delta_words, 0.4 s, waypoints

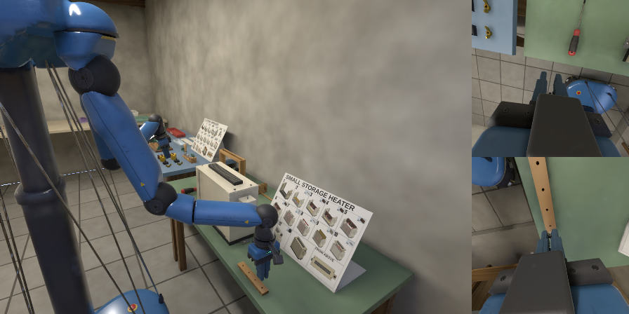R 92 637 658, 0 100 1, 86 0 52, 8. L -403 461 1382, 13 96 27, 50 17 -85, 17. Base. Camera 708, 0 32 95, 100 0 0

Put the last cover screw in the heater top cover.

R right 46 up 94 away 119 tipright 1 close 8 B500500500
